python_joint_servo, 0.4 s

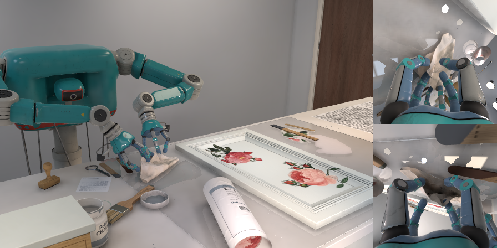R joints 78 21 -79 82 63 -47 -44, 520 91 39, 34 51 -79, -65 73 19, 50, tips 0 -32 123, 31 0 123, 0 32 123, -31 0 123. L joints 47 58 -65 132 -158 78 146, 451 205 30, 68 -9 -72, 39 88 26, 29, tips 0 21 123, 21 0 123, 0 -21 123, -20 0 123. Torso joints 483. Camera 1605 -476 566, -78 54 -30, 57 82 1
right.servo_j([1.365, 0.364, -1.374, 1.429, 1.102, -0.813, -0.769])
right.gripper.move(0.050)
right.move_thumb(0.000, -0.032, 0.123)
right.move_index(0.031, 0.000, 0.123)
right.move_middle(0.000, 0.032, 0.123)
right.move_ring(-0.031, 0.000, 0.123)
left.servo_j([0.821, 1.008, -1.133, 2.304, -2.761, 1.356, 2.555])
left.gripper.move(0.029)
left.move_thumb(0.000, 0.021, 0.123)
left.move_index(0.021, 0.000, 0.123)
left.move_middle(0.000, -0.021, 0.123)
left.move_ring(-0.020, 0.000, 0.123)
torso.move(0.483)

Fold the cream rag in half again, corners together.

right.gripper.move(0.051)
right.move_index(0.032, 0.000, 0.123)
right.move_middle(0.000, 0.031, 0.123)
left.servo_j([0.807, 1.029, -1.123, 2.366, -2.762, 1.392, 2.568])
left.move_thumb(0.000, 0.022, 0.123)
left.move_index(0.021, 0.000, 0.122)
left.move_ring(-0.021, 0.000, 0.123)
